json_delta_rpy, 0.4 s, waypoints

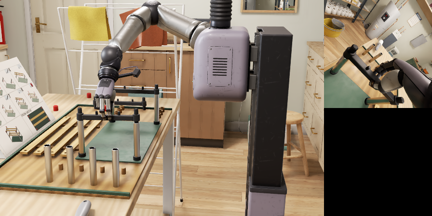R 385 81 156, -1 5 -100, 4 100 5, 12, tips 13 27 104, 21 51 105, 5 52 105, -8 36 47. Base. Camera 15 1358 556, 15 -95 -27, -99 -16 0

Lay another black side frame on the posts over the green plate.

{"arm": {"position": {"x": 0.6, "y": 0.0, "z": -4.0}, "grip": 0.00, "thumb": {"thumb_x": 0.0, "thumb_y": 3.0, "thumb_z": -0.5}, "index": {"index_x": -0.5, "index_y": -2.0, "index_z": -0.5}, "middle": {"middle_x": 0.0, "middle_y": -1.5, "middle_z": -0.6}, "ring": {"ring_x": 0.0, "ring_y": 0.0, "ring_z": -0.1}}, "base": {"forward": -0.1, "left": -0.1, "turn_left": 0.0}}
